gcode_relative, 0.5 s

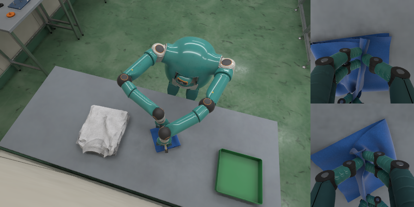R 503 -60 59, -4 19 -98, -21 96 19, 0, tips 0 -7 143, 12 8 145, -12 10 146. L 615 -29 57, -2 4 -100, 38 -92 -4, 0, tips 0 8 143, 12 -8 146, -12 -9 145. Base. Camera 930 -6 1218, -45 -13 -88, -29 96 1

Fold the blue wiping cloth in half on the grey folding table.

T1 G91 G1 X4.4 Y-6.0 Z-9.1 A0.6 B-0.1 C0.0 S0.3
T2 G91 G1 X4.9 Y-7.2 Z-10.5
